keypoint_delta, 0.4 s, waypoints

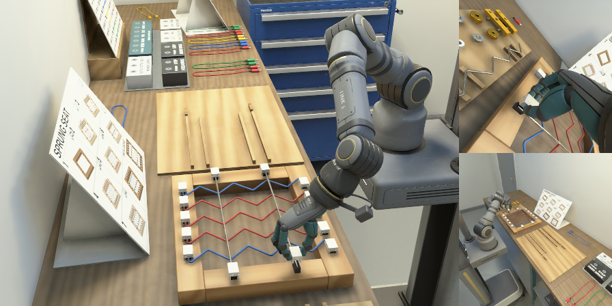R 108 666 762, 0 100 0, -99 0 -12, 14, tips 12 25 104, 20 52 105, 6 52 105. Base. Camera 743, -1 51 86, 100 2 0

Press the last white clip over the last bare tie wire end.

R505508499484500497511499500t502517494i499492497m499491496 B500500500
